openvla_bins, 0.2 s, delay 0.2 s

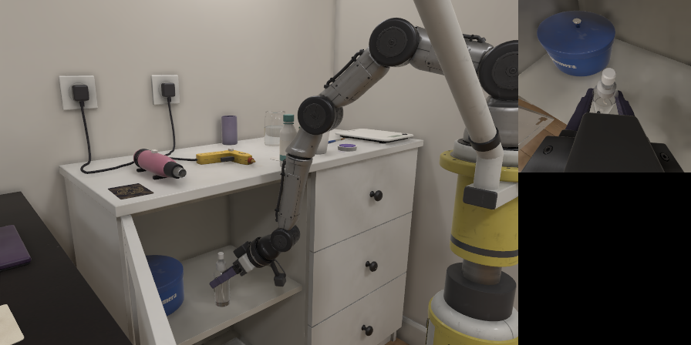R -101 277 997, -67 54 50, 46 -22 86, 41. Camera 583, -1 -97 -24

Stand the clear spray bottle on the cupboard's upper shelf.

128 128 128 129 128 128 246
